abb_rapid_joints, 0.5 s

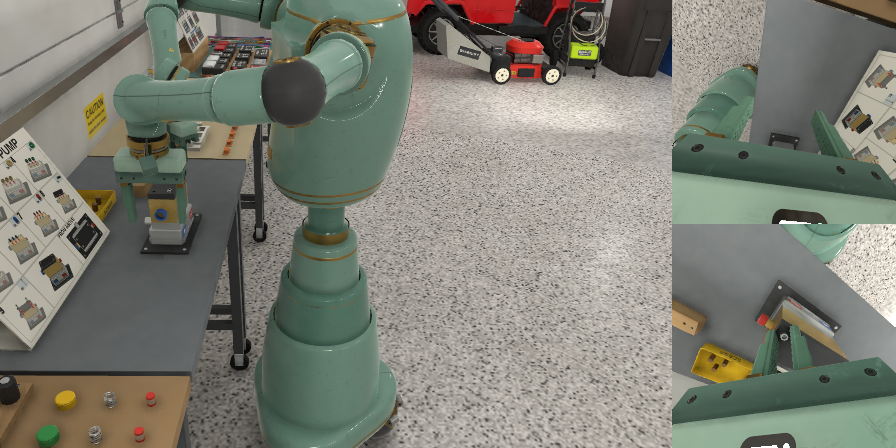R joints 105 11 -123 109 -107 67 -140, 360 -35 1006, 0 0 -100, -57 82 0, 18. L joints 106 66 -114 115 -118 92 -81, 398 328 1070, 0 0 -100, 98 -21 0, 77. Torso joints 440. Base. Camera 331 1276 1567, -24 -84 -49, -97 25 4
T_ROB_R: MoveAbsJ [105.1,11.3,-123.2,109.1,-106.6,67.4,-139.6], vmax, fine, tool0;
T_ROB_R: g_MoveTo 17.6;
T_ROB_L: MoveAbsJ [106.0,66.4,-113.6,115.4,-117.9,92.0,-81.4], vmax, fine, tool0;
T_ROB_L: g_MoveTo 76.9;
Set_torso [439.5];
Set_base [0.0,0.0,0.0];

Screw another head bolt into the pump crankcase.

T_ROB_R: MoveAbsJ [105.1,11.3,-123.0,109.2,-106.6,67.6,-138.1], vmax, fine, tool0;
T_ROB_R: g_MoveTo 6.6;
Set_base [0.0,-0.1,0.0];
